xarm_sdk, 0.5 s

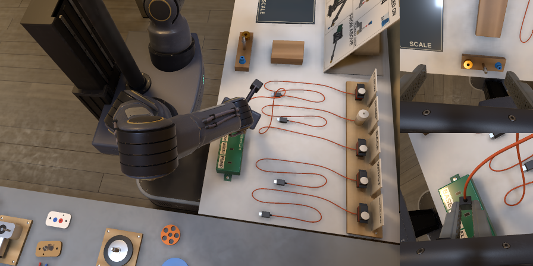R 325 -70 108, -5 50 -86, 92 -31 -23, 15. L 378 305 281, 0 0 -100, 0 -100 0, 110. Base. Camera 421 -554 1009, -21 40 -89, 97 17 -15
right.set_servo_cartesian([324.5, -70.3, 108.2, -165.1, -26.6, 64.6])
right.set_gripper_position(113)
left.set_servo_cartesian([378.3, 305.0, 281.5, 179.9, 0.1, 0.0])
left.set_gripper_position(850)
base.move(0.0, 0.0, 0.0)

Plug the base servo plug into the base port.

right.set_servo_cartesian([301.3, -42.1, 72.4, -178.2, -46.6, 88.0])
right.set_gripper_position(0)
left.set_servo_cartesian([378.6, 304.7, 281.4, 180.0, 0.1, 0.0])
